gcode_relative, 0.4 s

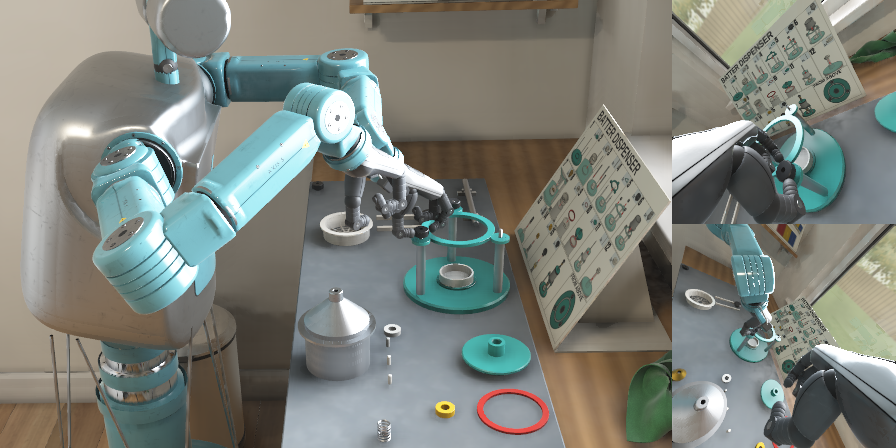R 450 -291 273, 0 0 -100, 77 64 0, 13, tips 17 27 106, 17 67 108, 6 43 74. L 528 -54 131, 0 -1 -100, -88 -47 1, 17, tips 17 -25 106, 17 -69 108, 7 -44 74. Base. Camera 437 -1473 865, -3 89 -45, 100 2 -3

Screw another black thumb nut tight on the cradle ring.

T1 G91 G1 X0.0 Y0.0 Z0.0 A0.0 B0.0 C0.0 S13.4
T2 G91 G1 X-0.9 Y-1.1 Z0.5 A0.1 B-0.1 C12.9 S12.6
T2 M100 (thumb) -0.3 4.5 0.2
T2 M100 (index) 1.4 4.5 0.2
